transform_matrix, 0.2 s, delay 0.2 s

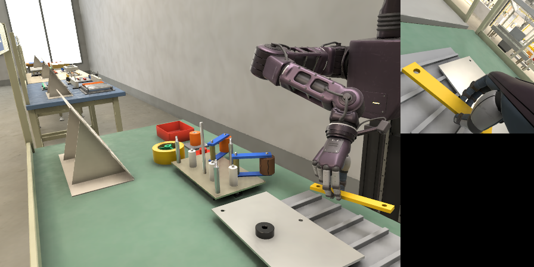R 427 170 86, -3 8 -100, 96 29 0, 16, tips 14 23 104, 21 52 105, 6 52 105, -9 35 47, -18 35 43. Base. Camera 968 615 445, -42 -86 -30, -89 46 -7
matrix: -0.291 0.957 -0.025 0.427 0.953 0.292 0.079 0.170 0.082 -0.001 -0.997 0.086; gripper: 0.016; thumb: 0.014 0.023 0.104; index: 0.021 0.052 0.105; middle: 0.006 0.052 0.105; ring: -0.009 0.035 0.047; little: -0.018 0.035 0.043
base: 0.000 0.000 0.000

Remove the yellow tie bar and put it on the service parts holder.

matrix: -0.334 0.942 -0.026 0.419 0.938 0.335 0.089 0.220 0.092 0.005 -0.996 0.042; gripper: 0.001; thumb: 0.018 0.052 0.092; index: 0.018 0.037 0.099; middle: 0.005 0.038 0.098; little: -0.018 0.035 0.042
